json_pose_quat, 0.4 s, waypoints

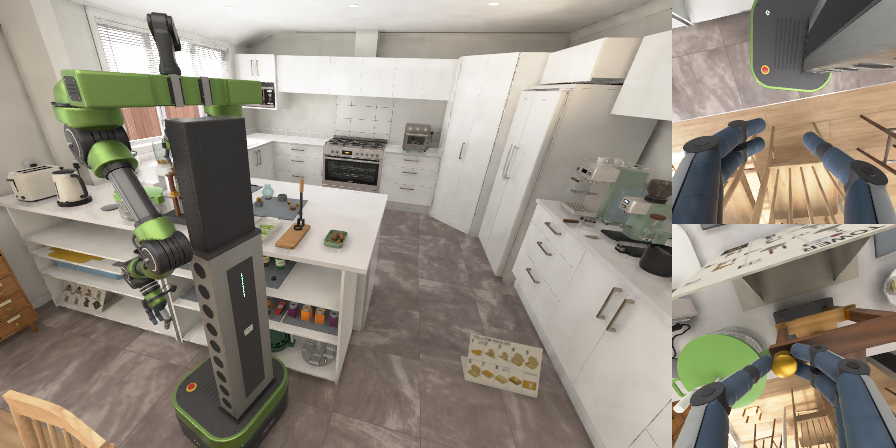R 758 -362 1223, -1 0 -100, -99 -11 1, 19, tips 0 -20 145, 12 16 146, -12 17 146. L 37 219 840, 0 0 -100, -100 0 0, 40, tips 0 29 145, 12 -28 146, -12 -28 146. Base. Camera -915 584 1675, 44 -78 -44, -86 -51 4
{"right": {"position": [0.758, -0.362, 1.223], "rotation": [0.003, 0.745, -0.667, -0.001], "gripper": 0.019, "thumb": [0.000, -0.020, 0.145], "index": [0.012, 0.016, 0.146], "middle": [-0.012, 0.017, 0.146]}, "left": {"position": [0.037, 0.219, 0.840], "rotation": [0.000, -0.708, 0.706, 0.002], "gripper": 0.040, "thumb": [0.000, 0.029, 0.145], "index": [0.012, -0.028, 0.146], "middle": [-0.012, -0.028, 0.146]}, "base": [0.000, 0.000, 0.000]}

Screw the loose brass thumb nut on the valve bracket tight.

{"right": {"rotation": [0.000, 0.975, -0.224, 0.000], "gripper": 0.027, "thumb": [0.000, -0.024, 0.144], "index": [0.012, 0.021, 0.146], "middle": [-0.012, 0.021, 0.146]}, "left": {"rotation": [0.003, -0.705, 0.709, 0.001], "gripper": 0.039}, "base": [-0.001, 0.000, 0.000]}
